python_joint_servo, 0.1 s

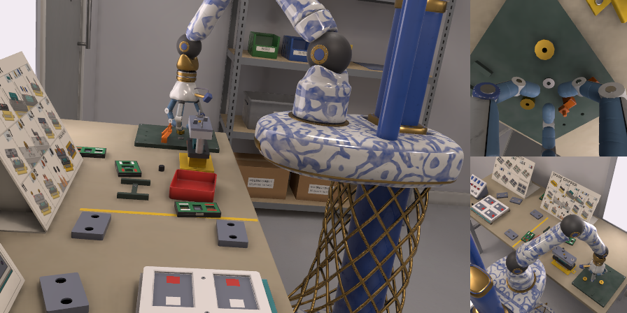R joints 49 41 9 112 -13 28 -42, 381 -284 32, 0 0 -100, 98 21 0, 28, tips 0 -22 133, 19 11 133, -19 11 133. Torso joints 576. Base. Camera 570 1261 426, -22 -93 -29, -97 20 12
arm.servo_j([0.857, 0.724, 0.162, 1.948, -0.230, 0.491, -0.737])
arm.gripper.move(0.028)
arm.move_thumb(0.000, -0.022, 0.133)
arm.move_index(0.019, 0.011, 0.133)
arm.move_middle(-0.019, 0.011, 0.133)
torso.move(0.576)
base.move(0.000, 0.000, 0.000)

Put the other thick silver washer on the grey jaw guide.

arm.servo_j([0.851, 0.741, 0.156, 1.946, -0.234, 0.474, -0.732])
arm.move_middle(-0.019, 0.011, 0.132)
